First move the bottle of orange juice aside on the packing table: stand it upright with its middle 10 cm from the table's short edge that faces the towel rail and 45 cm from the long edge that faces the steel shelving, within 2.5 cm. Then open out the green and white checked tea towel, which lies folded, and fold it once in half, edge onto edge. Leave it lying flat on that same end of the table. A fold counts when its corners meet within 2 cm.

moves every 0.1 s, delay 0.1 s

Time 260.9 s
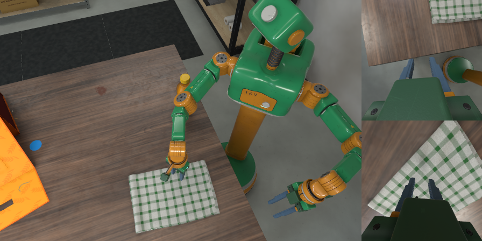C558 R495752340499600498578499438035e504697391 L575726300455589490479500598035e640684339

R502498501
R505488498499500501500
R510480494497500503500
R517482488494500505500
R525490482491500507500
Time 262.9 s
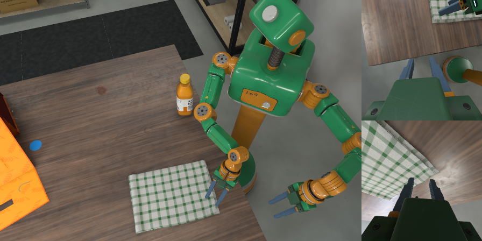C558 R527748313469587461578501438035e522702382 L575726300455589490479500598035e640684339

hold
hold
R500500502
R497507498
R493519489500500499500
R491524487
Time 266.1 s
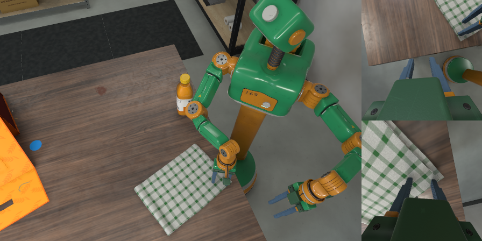C558 R537758334497599485598500480042e514706387 L575726300455589490479500598035e640684339

R499487502e500482499 L499484502e498485499
R499478502e500477499 L499477502e497479499
R500473503e501476498 L500473502e497477499
R500474502e501476499 L500474502e497477499
R500477502e501478499 L500478502e498478499
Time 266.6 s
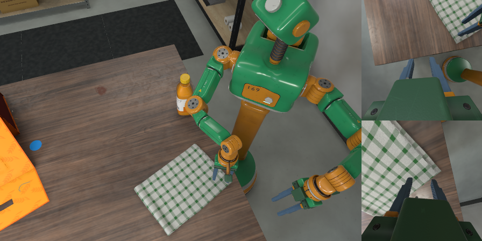C558 R537748334497599485598500480042e514697386 L575715300455589490479500598035e640676339

R500479501e501479499 L499480501e498479499
R499481501e501481499 L500481501e498481499
R499483502e501482500 L500482502e498482499
R500485502e501482500 L500484502e499482499
R500491502e502487500 L499490502e499487499
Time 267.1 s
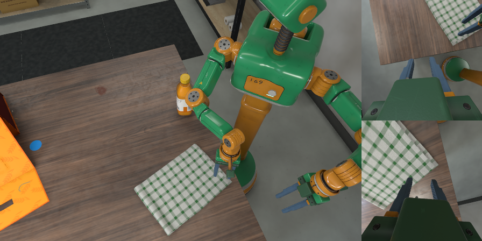C558 R537738334497599485598500480042e514686386 L575704300455589490479500598035e639665339

hold
hold
L500500502
hold
R500499502500500500493
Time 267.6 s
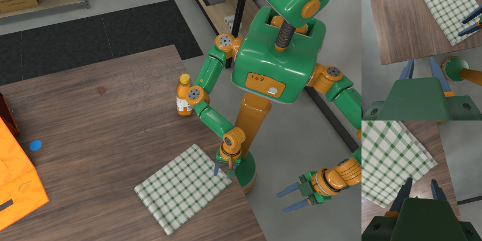C558 R537736334497599485598500480042e514683387 L575703300455589490479500598035e640662339

R500504503501505499500
R500511503502513498500
R501516504503517498500
R501518504503518498500
R501518504503519498500
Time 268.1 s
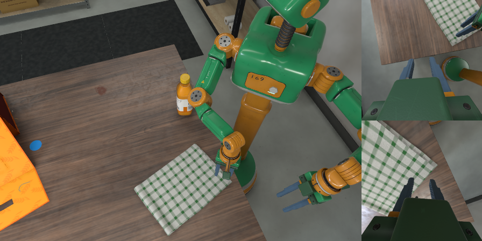C558 R538742334497599490593499462035e516685386 L575703300455589490479500598035e640662339

R501518505503519498500
R501517504503519498500
R501517504503518497500
R501517504502518497500
R502517504502517498500
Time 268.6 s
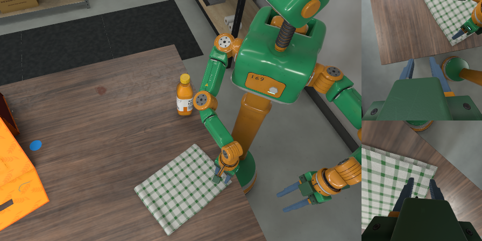C558 R539752336499600497574499433035e521688386 L575703300455589490479500598035e640662339

R501515504502512499500
R500513503501506500500
R500509502500503500500
R500504502
hold
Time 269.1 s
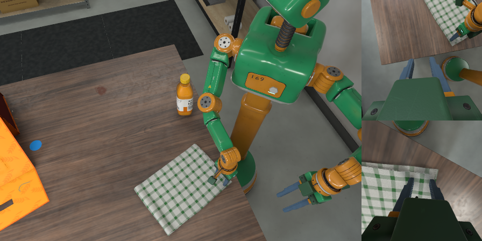C558 R539758337500600500562500422035e526690385 L575703300455589490479500598035e640662339

hold
R500501501500500500490
hold
R499501502500500500496
hold
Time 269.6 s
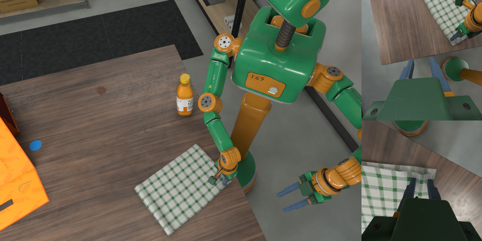C558 R539758336500600500562500422024e526690385 L575703300455589490479500598035e640662339

hold
R499501502500499500490
R499501502500499500490
R499502502500500500497
hold
hold
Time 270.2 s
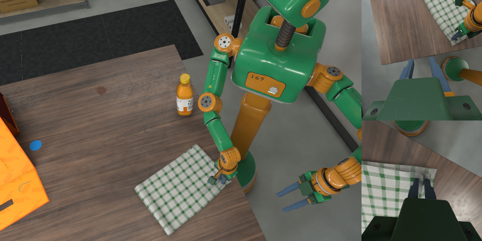C558 R539758336500600500562500422012e526690385 L575703300455589490479500598035e640662339

R500501502499500500494
R500501502499500500494
R499502502500500500495
hold
R500501502
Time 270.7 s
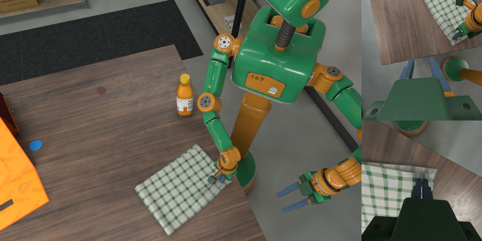C558 R539758337500600500562500421002e526690385 L575703300455589490479500598035e640662339

hold
hold
hold
R498499502
R491487505
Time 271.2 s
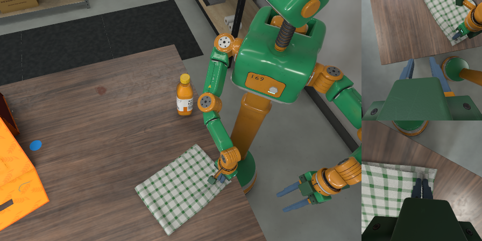C558 R539758337499600500562500421002e526690385 L575703300455589490479500598035e640662339

R483474509
R474470513
R468472516
R462480518
R459490519
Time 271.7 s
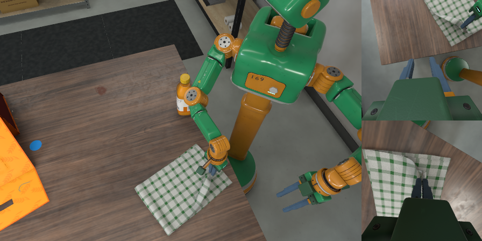C558 R527746341500600499562499421002e513688390 L575703300455589490479500598035e640662339

R458501519
R457510519
R456516518
R460518517500499501533
R475512512
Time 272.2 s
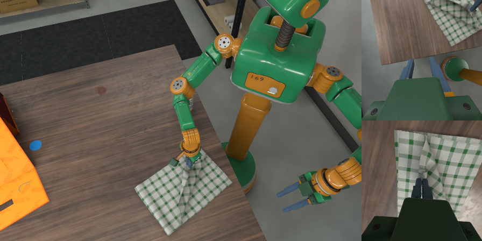C558 R504749350501600500562499422006e501688401 L575703300455589490479500598035e640662339

R491504505500500501500
hold
R502497500
R507488499
R514479498
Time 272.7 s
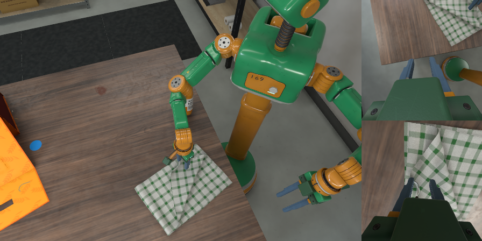C558 R500751352500600500562500422035e499688403 L575703300455589490479500598035e640662339

R524482496
R534491493
R543499490
R548504488500500499500
R550506488
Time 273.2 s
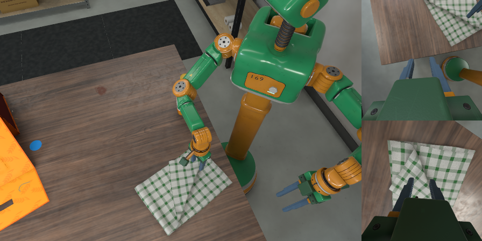C558 R517745347499600500562501422035e503687398 L575703300456589490479500598035e640662339

R551507488
R551507488
R547506490
R530503494
hold
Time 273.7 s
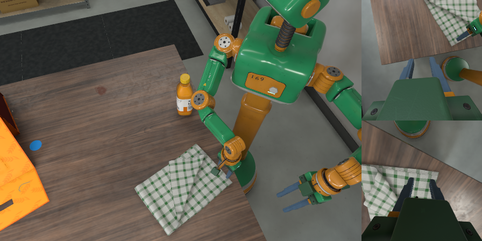C558 R543749341499600501562501422035e519689387 L575703300456589490479500598035e640662339

hold
hold
hold
hold
R495513494500502500500
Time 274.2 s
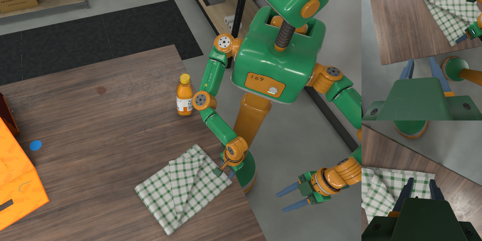C558 R543749340500600500562500422035e521689386 L575703300455589490479500598035e640662339

R489525488500503500500
R489524490
R493516496499501500500
R497508500
hold
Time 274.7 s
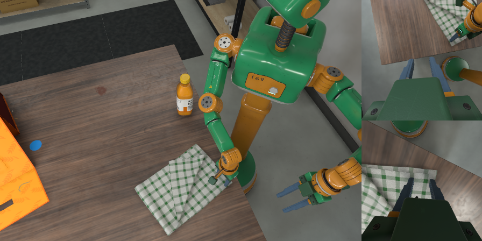C558 R540758336501600501560501420035e526690385 L575703300455589490479500598035e640662339

R499501502
hold
hold
R499500502500500500490
hold
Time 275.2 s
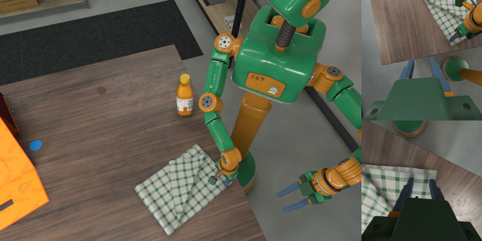C558 R540758336500600500560500420035e526690385 L575703300455589490479500598035e640662339

hold
R500501502499500500497
hold
hold
R499501502
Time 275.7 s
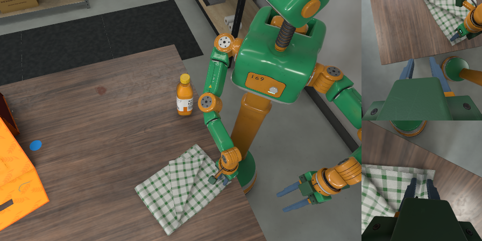C558 R540758336500600499560500420023e526690385 L575703300455589490479500598035e640662339

R499501502500501500490
hold
R500501502500500500497
hold
R500501502500500500495
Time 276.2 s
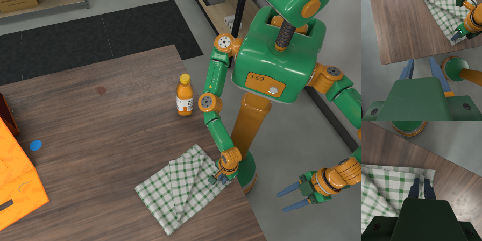C558 R540758336500600500560500420011e526690385 L575703300455589490479500598035e640662339

R500501502500500500495
hold
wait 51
R494485508500499500500
R488469514500497500500e475500509
R480466520499494501500e469499513
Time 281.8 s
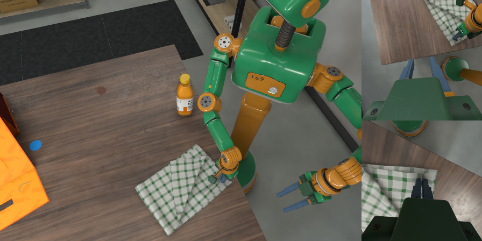C558 R539756337500600500560500420003e524690386 L575703300455589490479500598035e640662339

R474471524499490503500
R468476528499486504500
R464479529500483504500 L498502504500499499500
R462481530500482505500 L487515511501496496500
R462482530499482505500 L476529520503493493500
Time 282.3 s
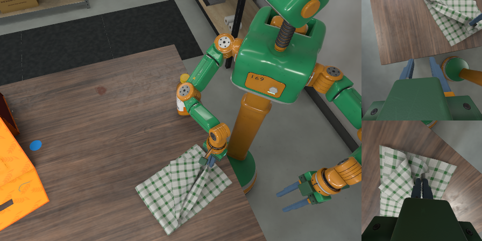C558 R525741348495600495575500434003e505688396 L575703301456589490478500598035e640662339

R461482530499481505500 L470535526504491492500
R461481529500481505500 L468534527503490491500
R462481529500481505500 L469534528503490491500
R463481529499482505500 L470535527503491492500
R463481529499482505500 L471535527504491492500
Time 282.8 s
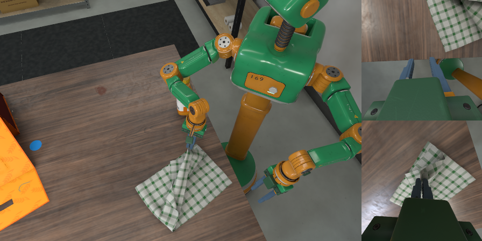C558 R505731363490599489593506463003e490682415 L560721313471595490463498593035e626666336

R466483527499483505500 L471535527504491492500
R479489518500489503500 L471535527504491492500
L471534526503491492500
L473533524503491493500
L475531523503491494500
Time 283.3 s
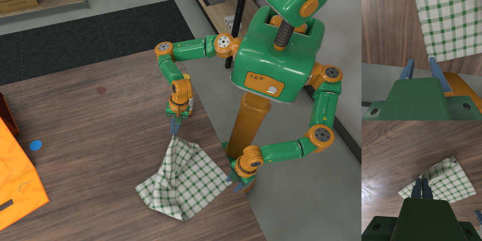C558 R491724374487598484598510485003e486674431 L543740327489599494448499585035e601674341

L483521518502494496500
L494508509
hold
hold
hold
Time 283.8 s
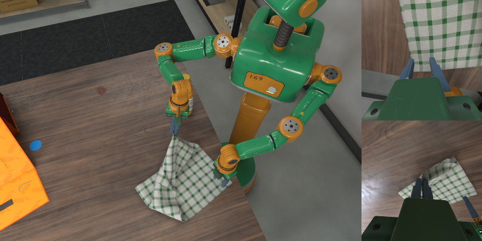C558 R491724373487598484598511485003e486675431 L535749334496600497441500580035e587678351

L501500501
hold
R501500500
hold
hold
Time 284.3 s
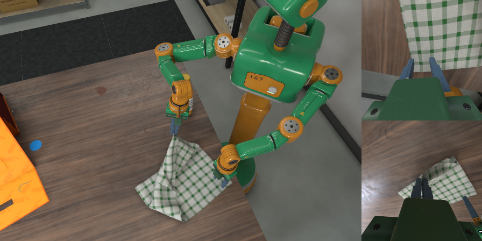C558 R491724373487598484598511485003e486675431 L535749334495600497441500580035e586678351

hold
L508512510500500499500
L512523518501500498500
L511523515e504510501
L507517508e500506503
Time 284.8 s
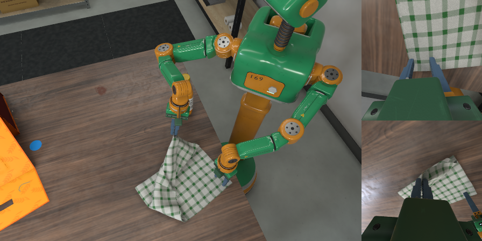C558 R491724373487598484598511485003e486675430 L537754337497600497441500580035e588681351

L504509503
hold
hold
hold
L502502501
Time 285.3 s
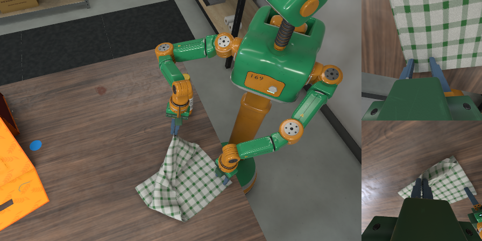C558 R491724373487598484598511485003e486675430 L539758339497600498441500580035e588682351

L502502501500500500490
hold
hold
L503502501500500500497
hold
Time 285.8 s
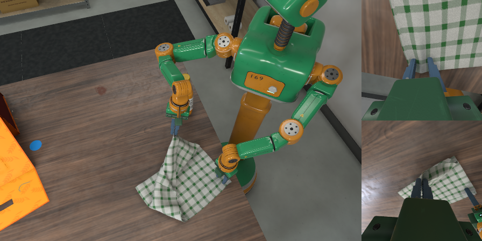C558 R491724373487598484598511485003e486675430 L538758339497600498441500580023e589683351

hold
L503502501500500500490
hold
L502502500500500500497
hold
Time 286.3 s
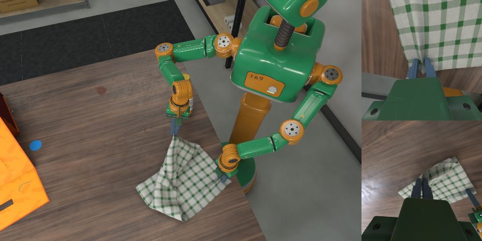C558 R491724373487598484598511485003e486675430 L539758339497600498441500580011e589682351

L501502501500500500494
L501502501500500500494
hold
L502502501
hold
hold
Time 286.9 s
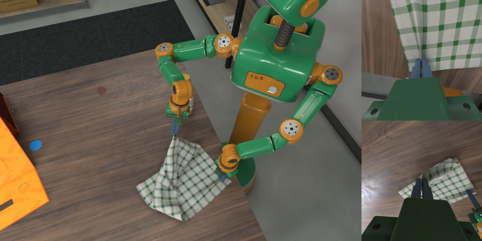C558 R491724373487598484598511485003e486675430 L539758339497600498440500580003e589683351

hold
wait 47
R484491509503498503500 L501493500497505501500
R466483518506496506500 L500484499495511502500
R459479524507495507500 L500478500494514503500
R460479528507494508500 L501476502493514503500
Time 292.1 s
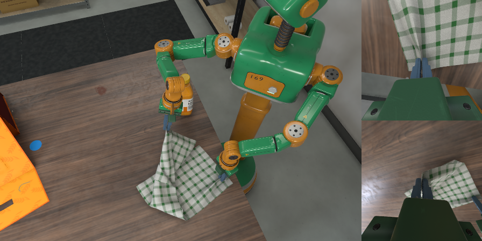C558 R482719378483598489598516490003e486672433 L538754338495600493449503586003e591681349

R461479531508494508500 L501473504493514502500
R461479534508495509500 L501471506494515502500
R461480537508495509500 L501470507494516502500
R462480538509494509500 L501469507493516503500e507480493
R462480539509494509500 L500468508493516503500e504477495
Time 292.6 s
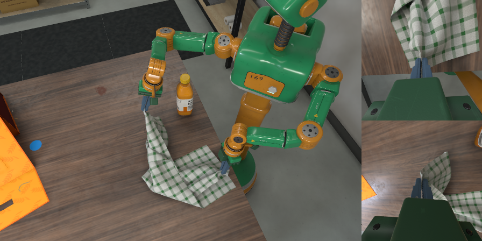C558 R460709395471596499596529503003e486666443 L538739341486598483474513596003e596673343

R463480539509494509500 L500468509493515502500e503480497
R462479539509494510500 L500468509493515502500
R462479539509494510500 L500468508493516503500
R463479539509494509500 L501467508493516502500
R466477538509495509500 L500466509493516502500
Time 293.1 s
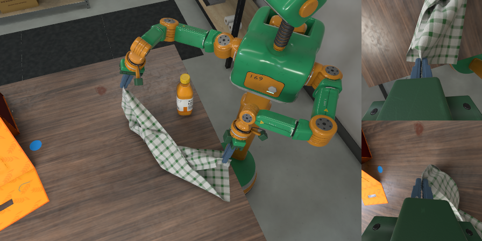C558 R440698415457590508589541519003e489662451 L538722346475594475501526597003e600662340

R472474536509495509500 L500462508493515502500
R479471535509494509500 L500458508493515503500
R489466533508494509500 L501452507494515503500
R497463531508495509500 L502448506494514502500
R501461530508495509500 L502445506493514502500
